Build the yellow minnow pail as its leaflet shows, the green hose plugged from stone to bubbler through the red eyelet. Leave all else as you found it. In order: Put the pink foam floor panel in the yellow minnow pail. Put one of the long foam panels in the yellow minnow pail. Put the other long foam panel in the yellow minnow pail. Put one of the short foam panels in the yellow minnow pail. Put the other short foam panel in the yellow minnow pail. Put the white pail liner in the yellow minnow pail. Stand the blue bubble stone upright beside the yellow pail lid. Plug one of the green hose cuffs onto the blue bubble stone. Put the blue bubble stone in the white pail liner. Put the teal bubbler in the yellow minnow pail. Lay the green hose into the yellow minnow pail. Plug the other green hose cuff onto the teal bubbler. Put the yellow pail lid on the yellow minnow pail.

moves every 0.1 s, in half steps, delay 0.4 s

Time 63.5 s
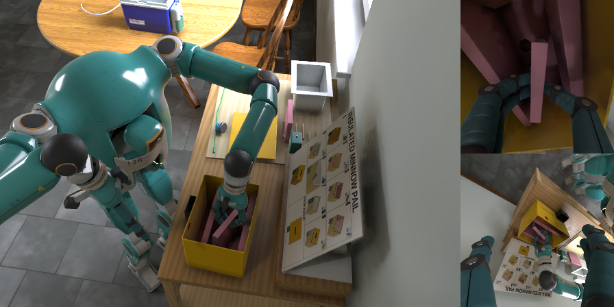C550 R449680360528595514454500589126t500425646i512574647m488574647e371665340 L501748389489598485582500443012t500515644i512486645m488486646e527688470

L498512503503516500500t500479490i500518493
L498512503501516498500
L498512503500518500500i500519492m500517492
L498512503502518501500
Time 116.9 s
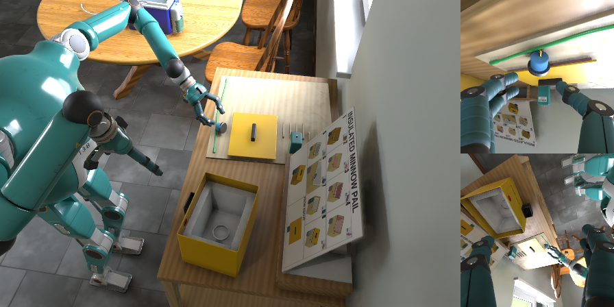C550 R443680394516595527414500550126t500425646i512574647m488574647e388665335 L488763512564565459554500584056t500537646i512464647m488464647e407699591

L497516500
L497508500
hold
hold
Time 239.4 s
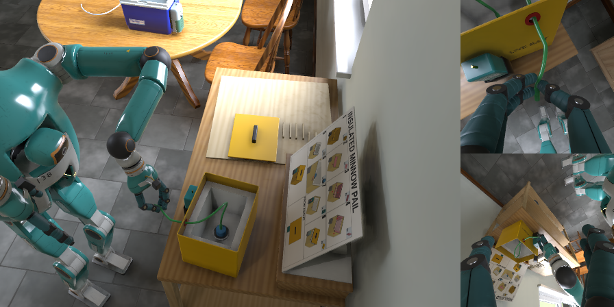C550 R406681354522595522429500571126t500425646i512574647m488574647e337665311 L448742401530593479434505425001t500509646i512492648m488490646e446678485

L467470537
L477476533
L497480523498496496500
L516486515496490489500
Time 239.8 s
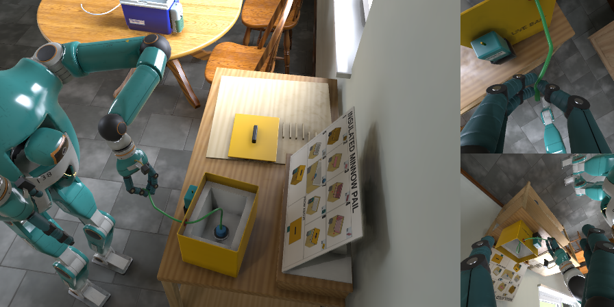C550 R406680354522595522429500571126t500425646i512574647m488574647e337665311 L439735410524595481429504429000t500509646i512492647m488490646e446672492

L527490508494488485500
L532492507492486484500
L532494507492486484500
L532492507492486484500
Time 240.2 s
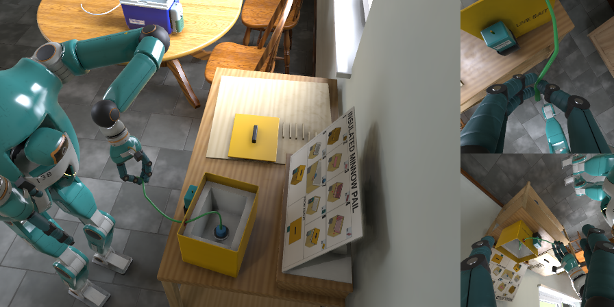C550 R406681354522595522429500571126t500425646i512574647m488574647e337665311 L436730417526595481430505429000t500508646i512492647m488490646e445668498

L534492505490486483500
L534492505490486483500
L531494506490486483500
L531494506490486483500
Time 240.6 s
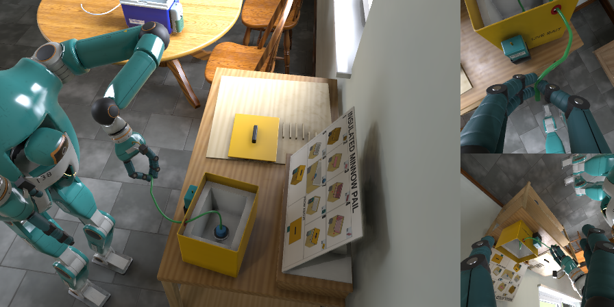C550 R406680354522595522429500571126t500425646i512574647m488574647e337665311 L443729418539590479438508422000t500508646i512492647m488490646e444668501

L531494506492486484500
L532494504492486484500
L529496505490488483500
L526498502490490483500
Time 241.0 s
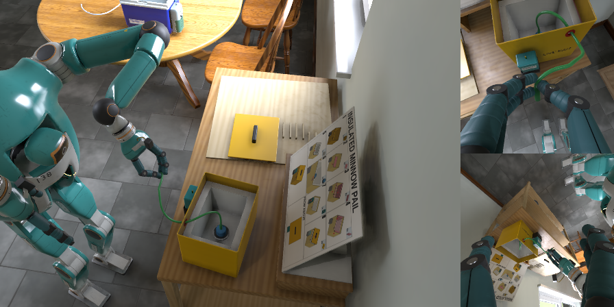C550 R406680354522595522429500571126t500425646i512574647m488574647e337665311 L451727419552582478448510415000t500508646i512492647m488490646e444668502

L522500501492494481500
L516504499493496482500e502504494
L513506500495496484500
L511506498493498482500
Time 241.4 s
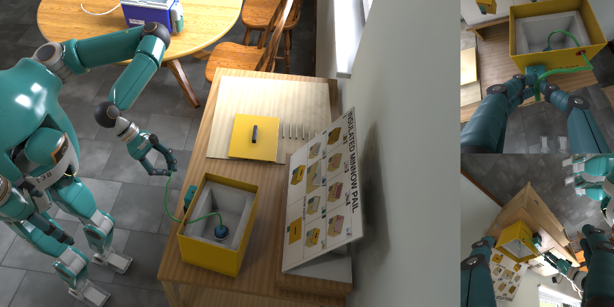C550 R406680354522595522429500571126t500425646i512574647m488574647e337665311 L457725420564574478458510410000t500508646i512492647m488490646e444669503

L510508497493500482500
L507508498493500482500
L508508496495500481500
L510510497496500482500
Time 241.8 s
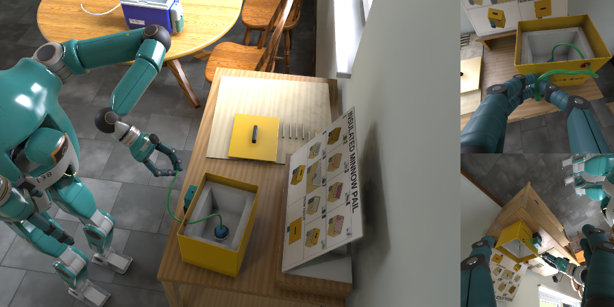C550 R406681354522595522429500571126t500425646i512574647m488574647e337665311 L461726420574564477462511408000t500508646i512493647m488490646e445671502

L510508497495500484500
L510508497493500482500
L510508497493500482500
L510510497495500481500e502512484
